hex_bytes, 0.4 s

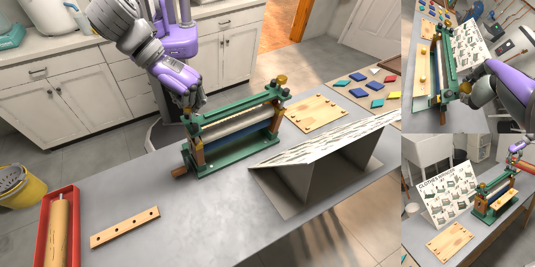R -51 297 349, -1 100 0, 97 1 -26, 24, tips 15 26 122, 25 65 123, 6 65 123, -8 28 65, -17 31 56. Base. Camera 586, -6 76 65, 100 7 0

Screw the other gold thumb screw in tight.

7FA808825800800800E72800800800800800800800800800800800800800800800800800800
